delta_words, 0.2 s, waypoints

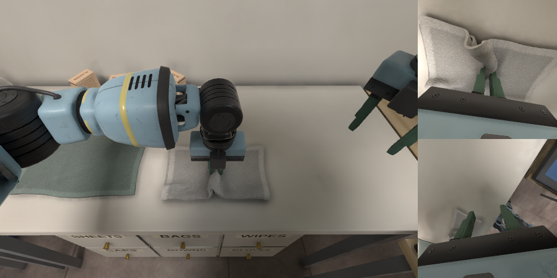R 285 265 221, 0 100 0, 62 0 -78, 56. L 18 439 253, 0 100 0, 100 0 0, 11. Base. Head 0 52. Camera 1277, 0 78 62, 100 0 0

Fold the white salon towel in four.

R away 1 L left 1 down 4 near 1 tipaway 0 close 5 B500500500 E500500
